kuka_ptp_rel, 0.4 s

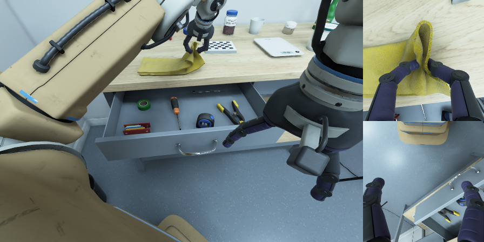R joints 139 -11 -89 87 -84 45 100, 284 11 258, 0 0 -100, 0 100 0, 126, tips 0 -74 146, 0 74 147. L joints 119 -7 136 40 35 52 -32, 638 410 221, 31 41 -86, 56 -81 -18, 3, tips 0 8 145, 0 -11 146. Torso joints 375. Camera 99 50 496, 53 42 -74, 62 -79 0

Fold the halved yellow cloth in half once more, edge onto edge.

L: PTP_REL {A1 -6.86, A2 0.70, A3 3.37, A4 -10.50, A5 -5.90, A6 5.28, A7 0.65}
L: GRIP(0.0)
